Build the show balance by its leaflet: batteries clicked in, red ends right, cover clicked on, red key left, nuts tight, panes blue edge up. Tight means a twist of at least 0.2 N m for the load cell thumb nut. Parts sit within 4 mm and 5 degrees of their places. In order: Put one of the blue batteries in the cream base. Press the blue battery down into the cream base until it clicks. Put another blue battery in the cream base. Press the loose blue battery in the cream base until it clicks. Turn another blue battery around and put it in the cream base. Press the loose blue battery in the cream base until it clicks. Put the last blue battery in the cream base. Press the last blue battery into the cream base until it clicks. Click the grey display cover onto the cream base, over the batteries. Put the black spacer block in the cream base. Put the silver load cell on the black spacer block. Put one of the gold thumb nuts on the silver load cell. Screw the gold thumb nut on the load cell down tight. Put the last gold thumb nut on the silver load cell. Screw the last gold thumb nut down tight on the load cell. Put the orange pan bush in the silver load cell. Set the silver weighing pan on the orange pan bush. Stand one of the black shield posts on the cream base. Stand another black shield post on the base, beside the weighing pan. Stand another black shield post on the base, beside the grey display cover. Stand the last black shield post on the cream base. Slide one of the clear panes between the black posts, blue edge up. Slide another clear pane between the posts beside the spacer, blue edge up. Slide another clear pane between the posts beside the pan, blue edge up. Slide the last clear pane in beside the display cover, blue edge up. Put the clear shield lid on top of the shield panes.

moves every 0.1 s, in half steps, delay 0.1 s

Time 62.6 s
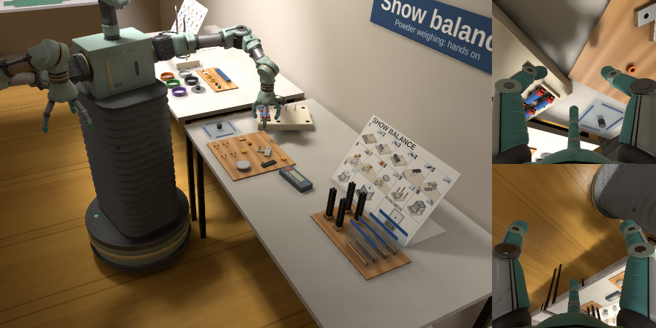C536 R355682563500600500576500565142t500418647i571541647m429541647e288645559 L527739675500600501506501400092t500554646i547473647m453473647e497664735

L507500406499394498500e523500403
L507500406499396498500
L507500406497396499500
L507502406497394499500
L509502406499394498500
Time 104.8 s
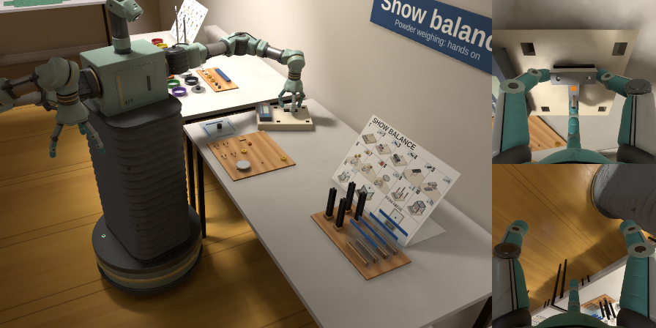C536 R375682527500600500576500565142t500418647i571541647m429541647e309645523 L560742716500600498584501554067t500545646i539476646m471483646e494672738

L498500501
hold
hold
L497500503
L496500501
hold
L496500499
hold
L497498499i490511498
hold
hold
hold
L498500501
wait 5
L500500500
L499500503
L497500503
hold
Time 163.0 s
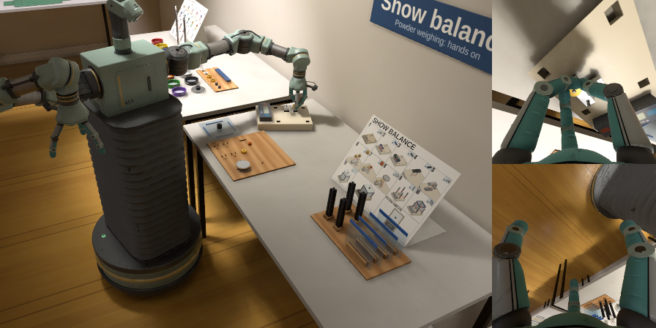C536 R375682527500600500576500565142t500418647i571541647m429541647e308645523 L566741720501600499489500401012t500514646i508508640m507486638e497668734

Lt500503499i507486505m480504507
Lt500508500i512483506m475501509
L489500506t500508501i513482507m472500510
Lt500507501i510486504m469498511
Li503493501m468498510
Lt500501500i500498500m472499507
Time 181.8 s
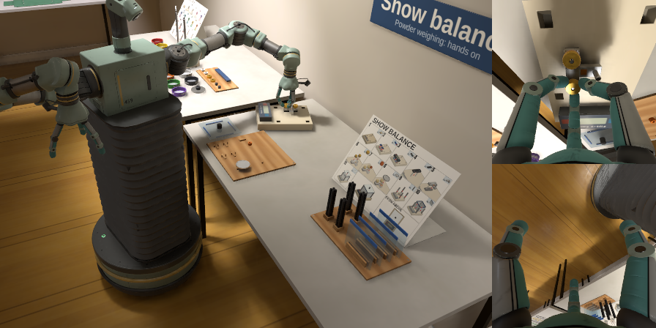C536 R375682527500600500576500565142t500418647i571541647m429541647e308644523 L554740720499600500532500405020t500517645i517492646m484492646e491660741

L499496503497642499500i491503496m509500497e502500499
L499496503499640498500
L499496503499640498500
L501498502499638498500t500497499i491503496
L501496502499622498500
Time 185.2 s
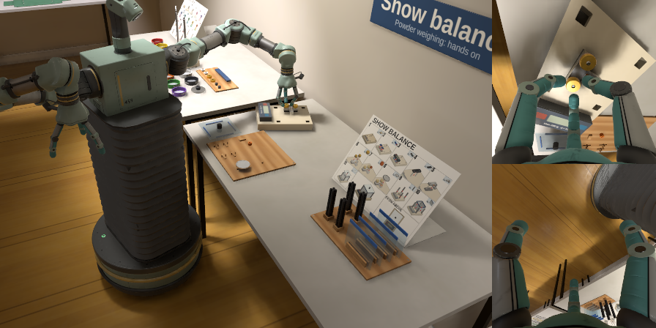C536 R375682528500600500576500565142t500418647i571541647m429541647e308644523 L554738720507600495597492476030t500523647i520488646m480489646e486660745

L498498501490356508500
L498496501490356508500
L498496501489358506500e499512503
L497496499492358507500
L497496499492358507500
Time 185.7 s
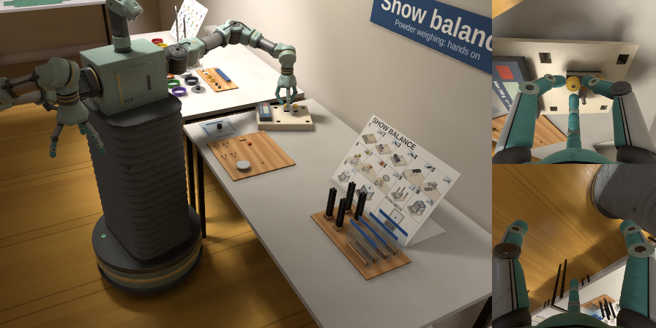C536 R375682527500600500576500565142t500418647i571541647m429541647e308644523 L554738720507600495568499573030t500523647i520488646m480489646e485662745

L497498499490358508500
L498498501489358506500
L498498501489358506500e499512503
L496498501490358508500
L497500499490358508500
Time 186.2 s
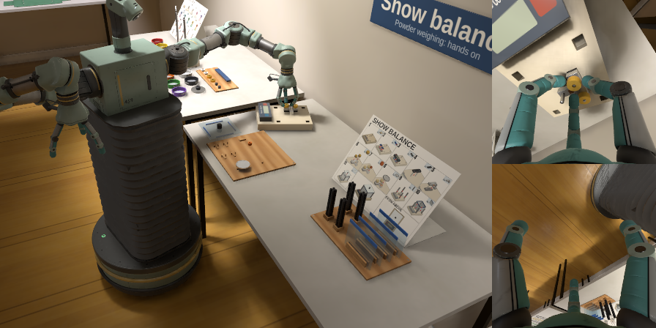C536 R375682527500600500576500565142t500418647i571541647m429541647e308644523 L554739720507600495470507595030t500523647i520488646m480489646e485663746

L498504501492368507500
L498508501494386506500
L498508501495418504500t500495500i496502500m504502500e504512499
L497504499496454501500
Lt500495500m504502500
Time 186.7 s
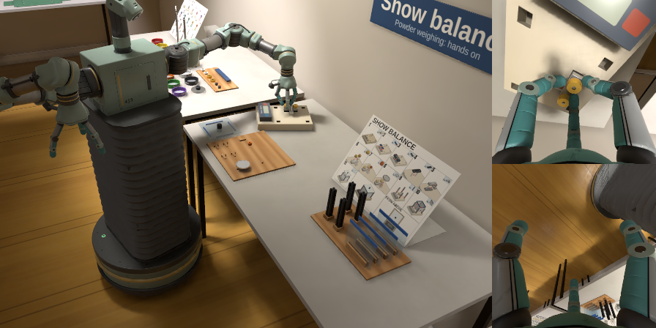C536 R375682527500600500576500565142t500418647i571541647m429541647e308644523 L554740720507600495409508541026t500521647i519489646m482489646e485665745

Lt500500499i496502500m503502500
L498496501t500497499i498501499m503502499
Lt500494497i494504497m506504496
L498496501502516499500t500492497i494504496m507505496
L498496501503546497500i493504497m507505496
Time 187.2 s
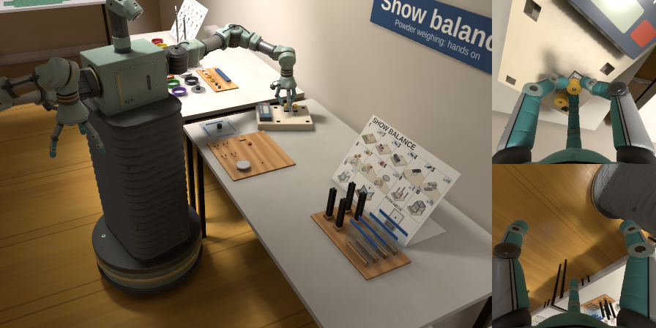C536 R375682528500600500576500565142t500418647i571541647m429541647e308644523 L554741720507600495408508539020t500519646i515491646m485491646e485665746

L498496501505580496500
L498496501506610494500t500494498i495503498m506504498
L498496501508628493500t500495498i497503498m505503498e505494496
L498496501510636492500
L498496501510640492500t500494498i496504498
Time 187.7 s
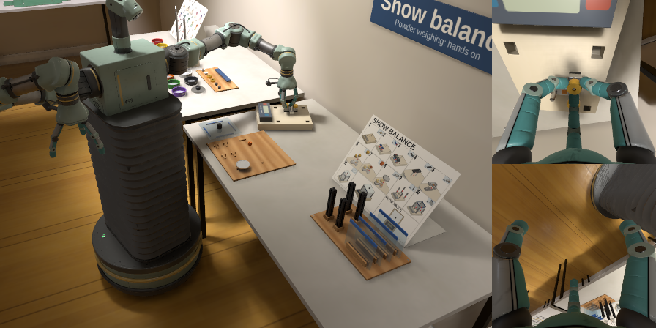C536 R375682528500600500576500565142t500418647i571541647m429541647e308644523 L554741720507600495461507592021t500519646i515491646m484491646e486664745

L498496501510640492500i495504498m506504497e500498500
L498496501510640492500t500493497i494504497m507505496
L498496501510640492500
L498496501510640492500i494505497
L497498499510642492500i495506497m508503496
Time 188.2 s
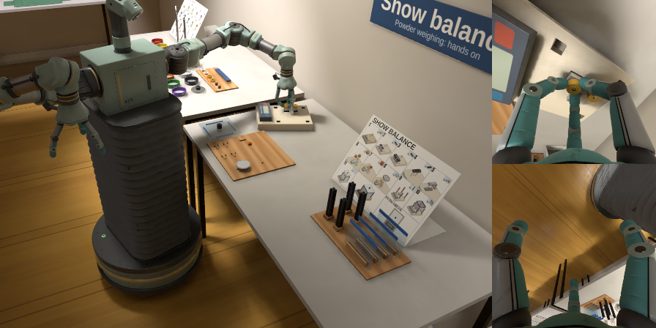C536 R375682528500600500576500565142t500418647i571541647m429541647e308644523 L554740720507600495560500580020t500518646i514489646m484492646e486662745

L497498499510642492500i496508497m509502496e505496496
L497496499510640492500
L498496501508640493500
L498496501508640493500e500500500
L498496501510640492500
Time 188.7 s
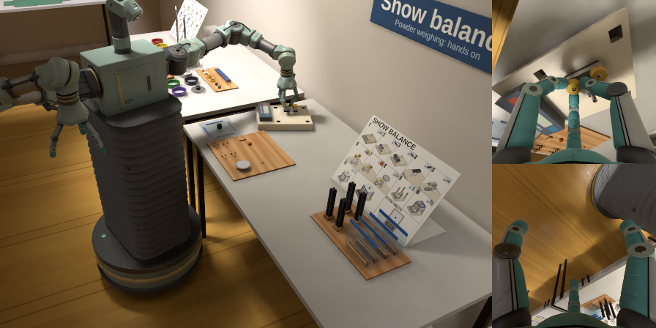C536 R375682528500600500576500565142t500418647i571541647m429541647e308644523 L554741720506600495599493489020t500518646i515490646m485491646e486661744

L498496501510640492500
L498498501510640492500
L498496501508640493500
L500496500508640493500e501496497
L500496500507642491500
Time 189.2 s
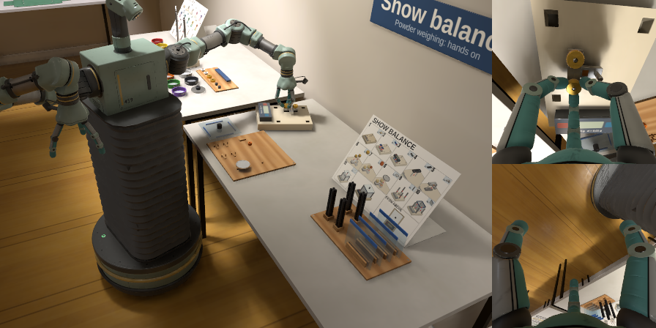C536 R375682528500600500576500565142t500418647i571541647m429541647e308644523 L554741720506600495540493409020t500518646i515490646m485491646e487659744

L500496500509642490500
L500496500509640490500e502500499
L500496500510640492500
L500496500510640492500
L500498500508630493500
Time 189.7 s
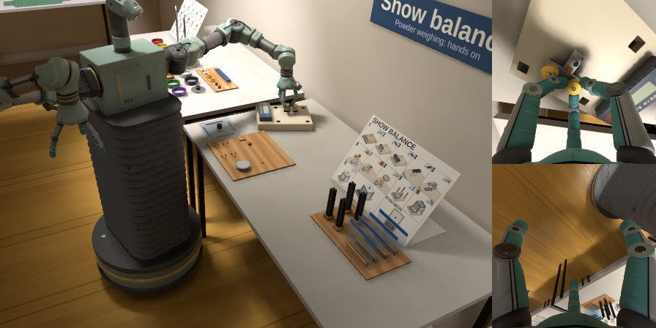C536 R375682528500600500576500565142t500418647i571541647m429541647e308644523 L554741720507600495441500419020t500518646i516491646m485491646e487659744

L499498498506612494500
L499496498505580496500e500504500
L497496499503546497500
hold
hold
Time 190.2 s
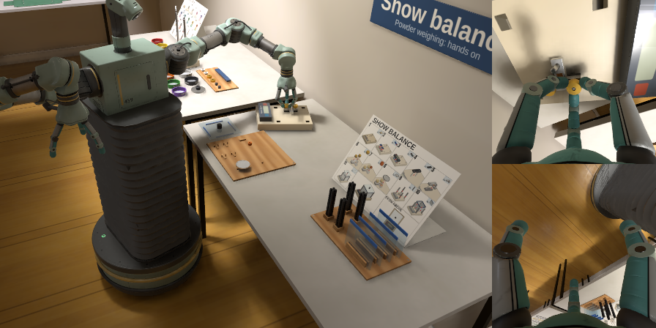C536 R375682528500600500576500565142t500418647i571541647m429541647e308644523 L554741720507600495408504462020t500518646i516491646m485491646e487659744

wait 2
Lt500497499i497504499m504502499
Lt500501500i499500500m500501500
Lt500502500i501499500m499499500
Lt500503500i503499500m498498500
hold
L498498501i502499500
hold
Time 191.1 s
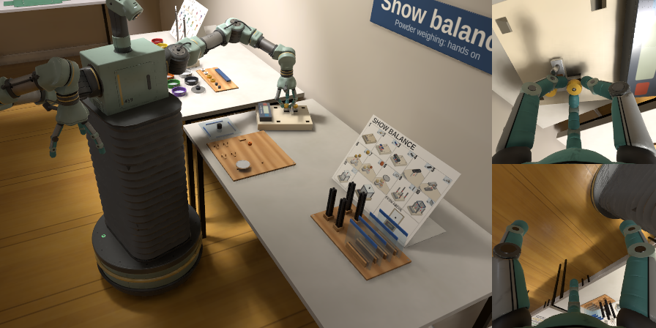C536 R375682527500600500576500565142t500418647i571541647m429541647e308644523 L554741720507600495407504462027t500522646i519490646m482489646e487659744

hold
L498494501498484501500t500501500m499500500
L498490501497454503500i501500500m498500500
L498486501495418504500
L498486501494388506500
L496488501492370507500m499499500
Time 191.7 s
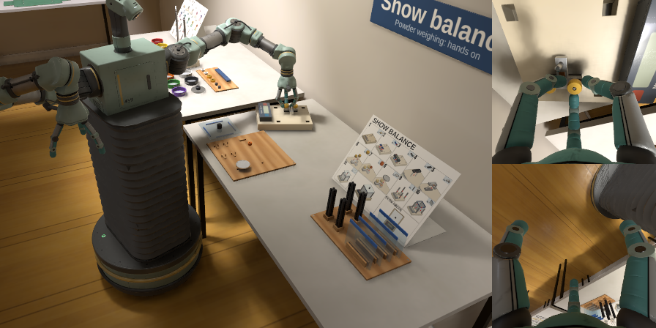C536 R375682528500600500576500565142t500418647i571541647m429541647e308644523 L554740720507600495423502436029t500523646i519489646m481489646e487658744

L496492499490362508500i500499500e498504501
L497494499489358506500e499510503
L497496499489358506500
L498494501491358505500
L496496501492358507500
